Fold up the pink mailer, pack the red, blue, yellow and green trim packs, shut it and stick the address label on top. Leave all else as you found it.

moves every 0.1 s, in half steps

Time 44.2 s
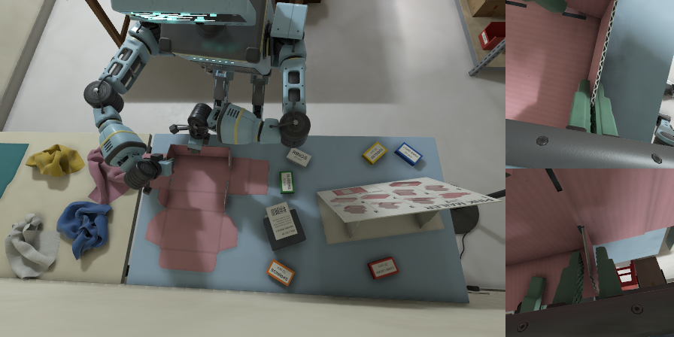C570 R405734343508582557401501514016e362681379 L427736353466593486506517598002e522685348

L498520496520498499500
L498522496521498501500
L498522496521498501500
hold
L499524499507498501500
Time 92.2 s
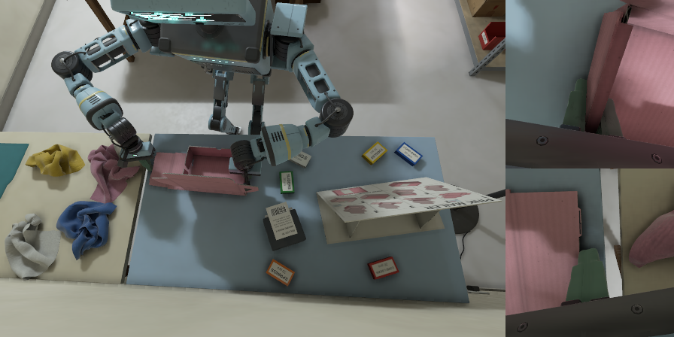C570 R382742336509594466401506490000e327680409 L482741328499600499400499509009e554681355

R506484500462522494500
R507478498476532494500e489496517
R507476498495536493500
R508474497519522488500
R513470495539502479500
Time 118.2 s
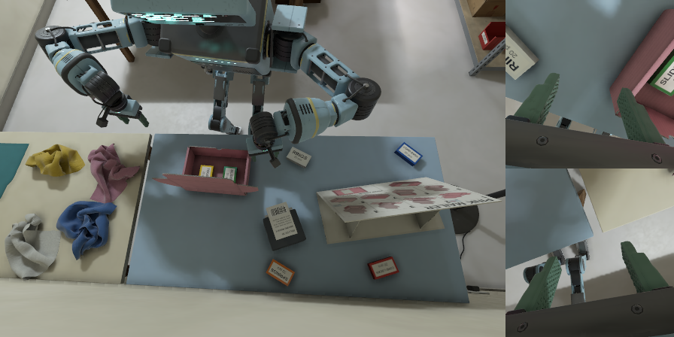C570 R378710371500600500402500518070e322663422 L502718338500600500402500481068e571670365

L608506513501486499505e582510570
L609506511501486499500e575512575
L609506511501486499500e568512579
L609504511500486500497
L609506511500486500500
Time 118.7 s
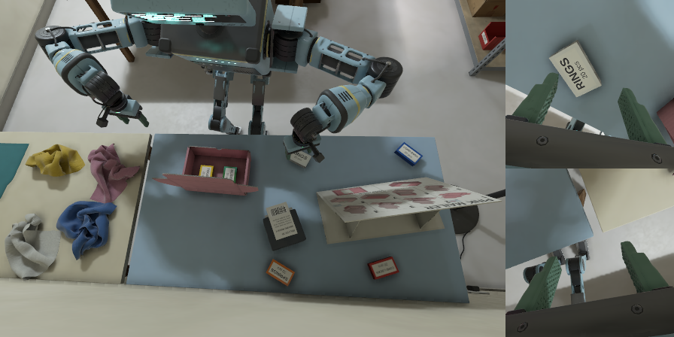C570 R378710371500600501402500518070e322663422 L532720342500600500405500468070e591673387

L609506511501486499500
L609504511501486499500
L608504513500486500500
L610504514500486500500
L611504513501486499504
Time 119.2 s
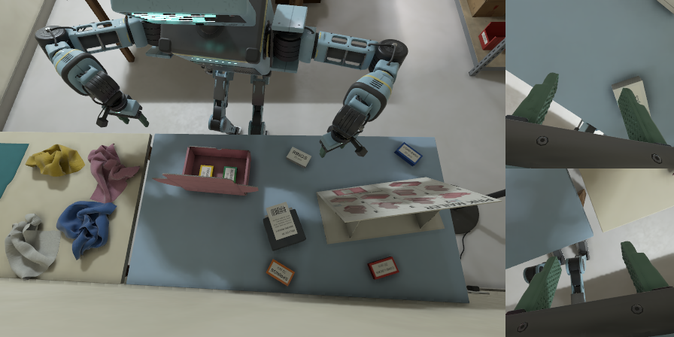C570 R378710371500600500402500518070e322663422 L563721346500600501411500455070e601678409

L611504510500486497500
L611504510499486499500
L609504511500486500500e507512545
Re499504499 L611504513500486500500e506514538
L610502514500486497500
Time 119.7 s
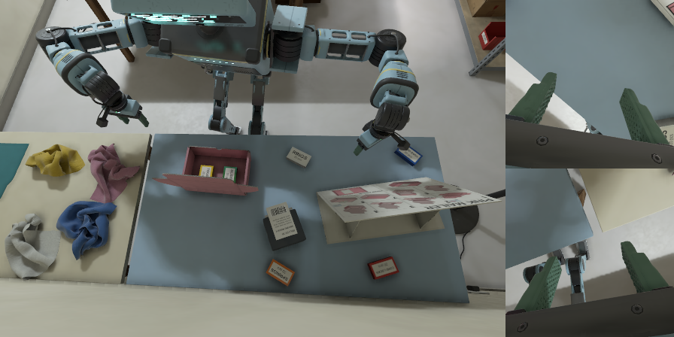C570 R378709371500600500402500518070e322664422 L593722349500600500417500444074e604681423

L608502513500486497500
L608506513501486499500
L608502510500484500500
L606500509499484499500
L606502509499486499500e501500490
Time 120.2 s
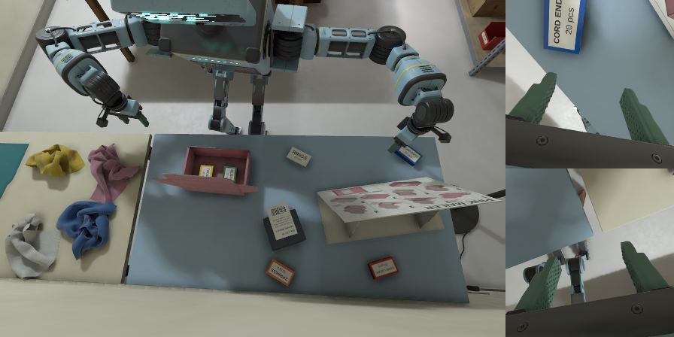C570 R378710371500600500402500518070e322664422 L623722352500600501426500433074e604681426

L599502510500488497500e501500482
L560502506500492497500e498498485
L520500499e500498494
Le501500499
hold
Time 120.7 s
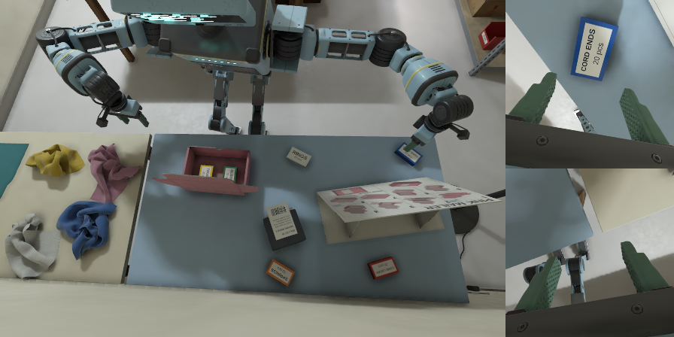C570 R378710371500600500402500518070e322664422 L634723354500600501429501429074e604680423

L501504496
L514530485
L522558477
L519576479
L511578488
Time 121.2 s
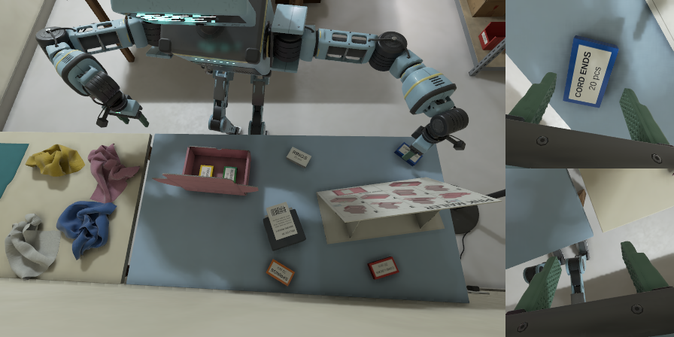C570 R378710371500600501402500518070e322664422 L638736350500600501429501429074e603680419

L504558496
L501534499500500500486
L501516499
L500506500
L500502500
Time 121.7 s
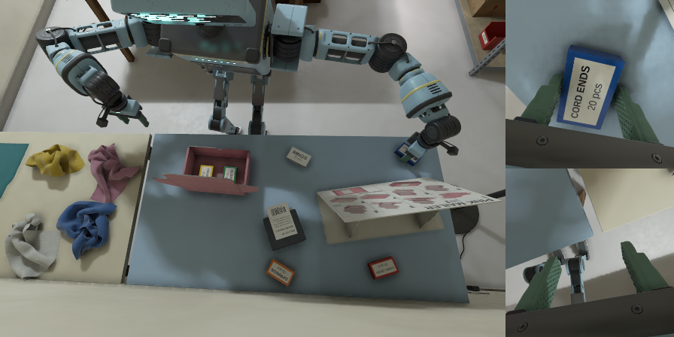C570 R378710371500600501402500518070e322664422 L638743349500600501429501429060e603681417

hold
hold
L500500500500500500484
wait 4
L500498500500500500491
hold
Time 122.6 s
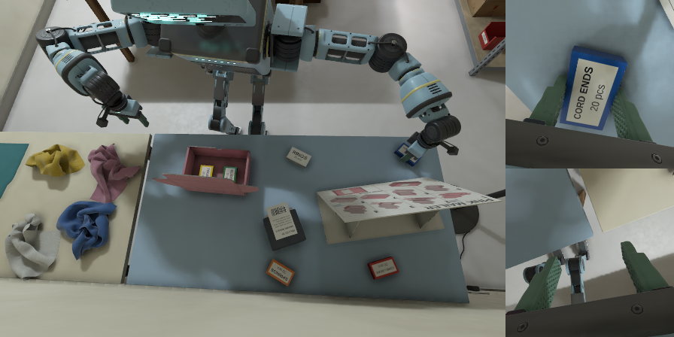C570 R378710371500600501402500518070e322664422 L638743349501600501429501429050e603681417

hold
hold
L500454500
L499408501
L493396502
L484406499500502500500
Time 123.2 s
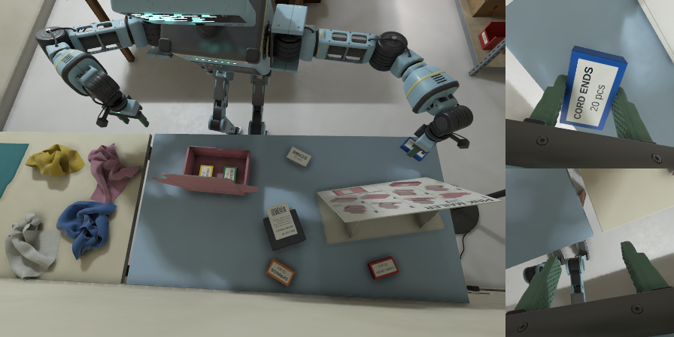C570 R378710371500600500402500518070e322664422 L638727349501600500429501429050e603679418

L463430496500506500500
L440456494501508501500e502504507
Re500496500 L418478495501510501500e502510513
L399494494500512500500
L389500490500514500500
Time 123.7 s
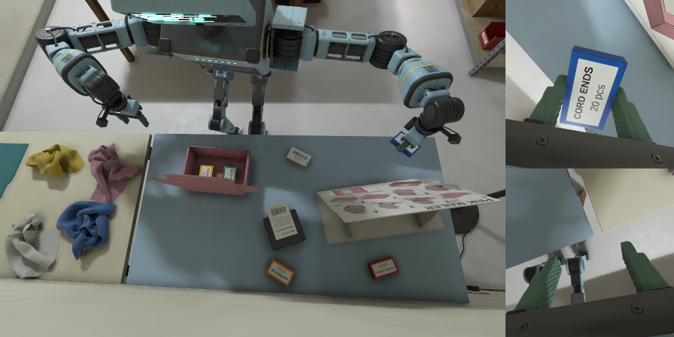C570 R378709371500600500402500518070e322663422 L620716348501600500424501435050e604680421

L388504489501514501500
L391502489500514503500
L392502490500514503500
L392500490501514501500
L392500490501514501500
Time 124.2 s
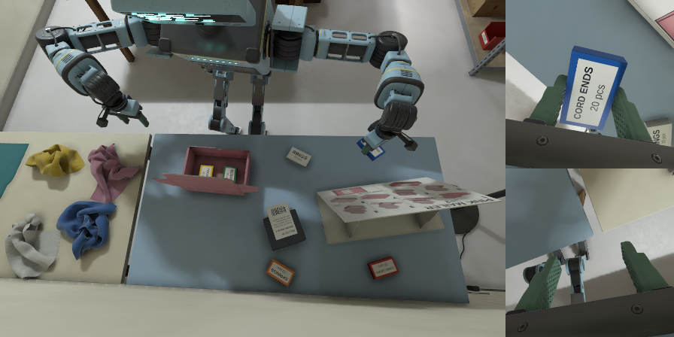C570 R378710371500600501402500518070e322663422 L590716345501600500416501446050e603679418

L393500489501514501500
L392500487500514503500
L392500487499514501500
L394502491500514500500
L392500493501514501500
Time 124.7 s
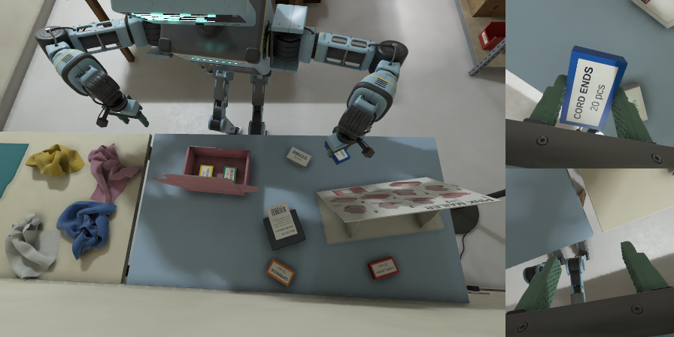C570 R378710371500600501402500518070e322663422 L560717342501600500410501457050e600677405

Re501500501 L391498492501514501500e473482435
L392500490500514500500
L393498489499512501500
L392502490500514503500
L393502489499514501500
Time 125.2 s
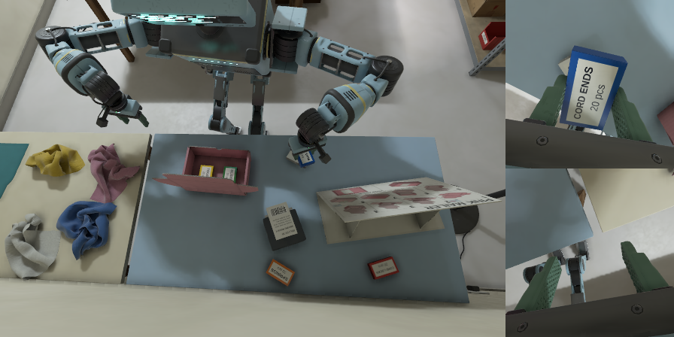C570 R378709371500600500402500518070e322663422 L530716339501600500405501470050e590673385

L395502490500514500500
L394500491500514500500
L392500493500512500500e428484431
L392498493500512503500e421484435
L394496491500514503500e418488441
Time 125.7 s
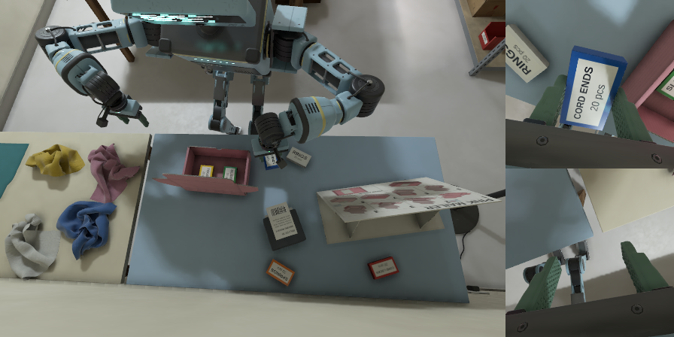C570 R378709371500600500402500518070e322663422 L501717337501600501402501482050e571669365

L395498493500514500500e414492445
L394500491500514500500e409490451
L392500490499514501500e403492457
L392498490499514501500e401496463
L393498489499514501500e398492471
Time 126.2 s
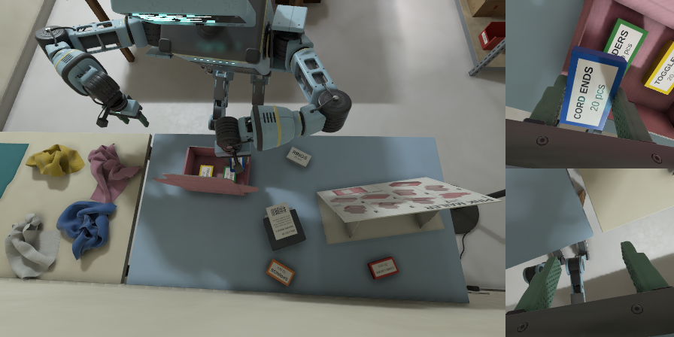C570 R378710371500600501402500518070e322663422 L471716334501600501400501495050e545667352

L395500490499514501500
L395502490500514500500
L395500490500512500500
L403498490499512501500
L442498495
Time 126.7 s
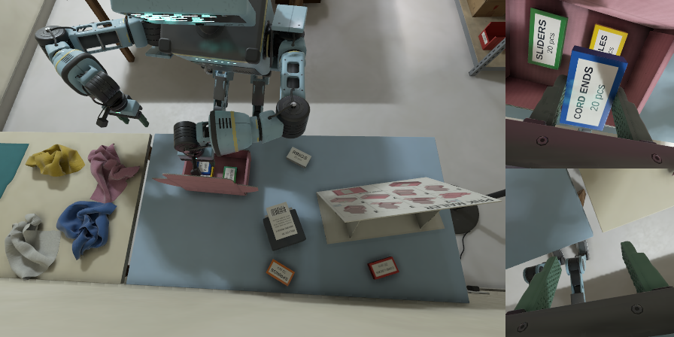C570 R378710371500600501402500518070e322663422 L442716331501600501400501508050e517667349

L483500498
hold
L501500499
L499504499500502500500
L500532489e499510499
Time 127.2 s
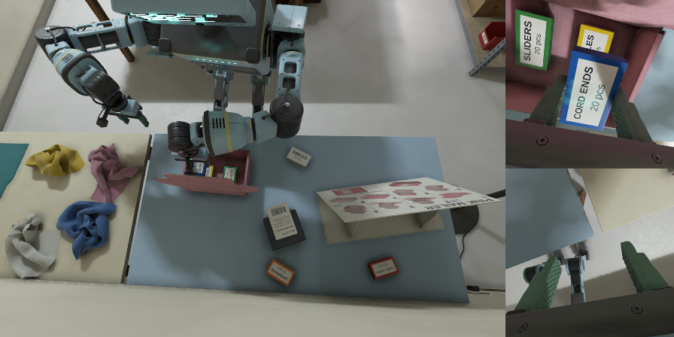C570 R378710371500600500402500518070e322663422 L440717331501600500400501509050e514667349

L501564482
L499582486
L500580494
L499558499
L500534500
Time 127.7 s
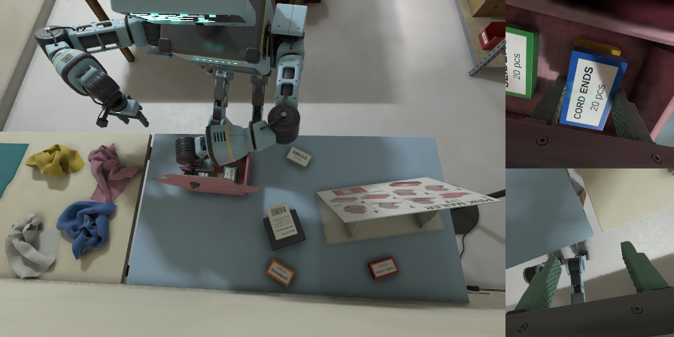C570 R378710371500600501402500518070e322663422 L440735328501600500400501509050e514677348

L500516500
L501506499500498500514
L500502500
L500502500500500500500
hold
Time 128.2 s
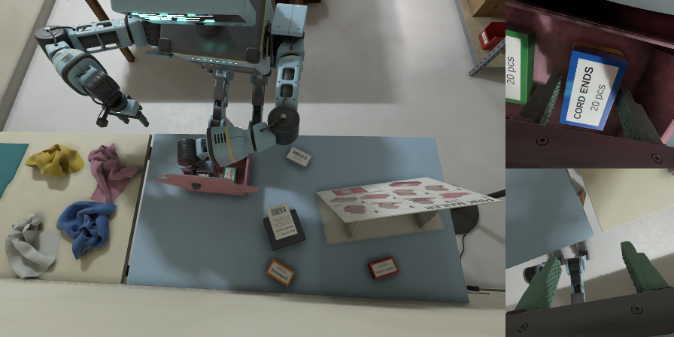C570 R378710371500600500402500518070e322663422 L440738328501600500400501509064e514678348

hold
hold
L500486500
L500470503e500480500
L500436506e501462501
L505408507500500500503e507448504
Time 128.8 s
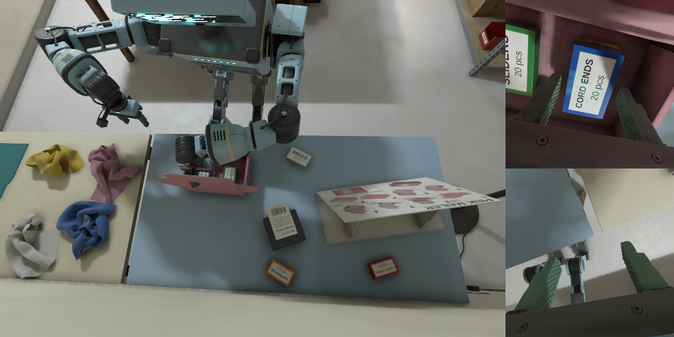C570 R378710371500600501402500518070e322663422 L440730329501600500400501509064e514674348

Re500500500 L517400511496504502500e523446505
L536410511494508503500e544452505
L560424503490514505500
L578432496485518508503
L585436494483520509500
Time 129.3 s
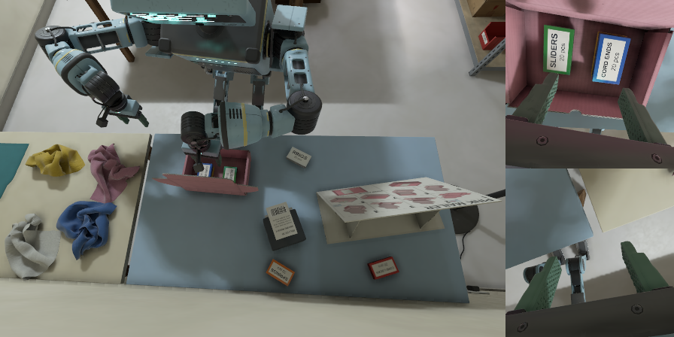C570 R378710371500600500402500518070e322663422 L452707330496600492402498519070e529662350

L585436491483522509500
L584436488485522508500e597480530
L584438488485520508503
L583438484483520509500
L581440477483520509500
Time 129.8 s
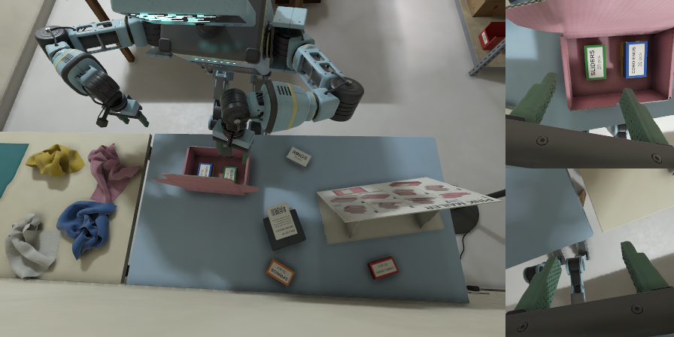C570 R378710371500600500402500518070e322663422 L476689327484596478408494539073e556658358

L579446470485520508500
L579450462485520508503
L577450452482520508500e555504537
L577454446482520508500e547502535
L576452445483520509500
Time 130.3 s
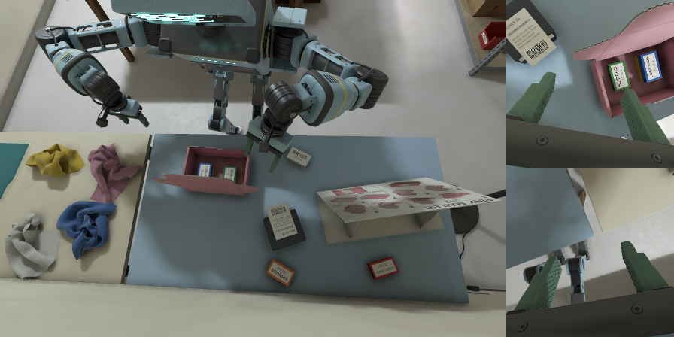C570 R378709371500600500402500518070e322663422 L497675316471590467418494557076e573660369

L578452445483520509503
L577452446482520508500
L576450447482522508500
L577450446482522508500
L574454449483518509500
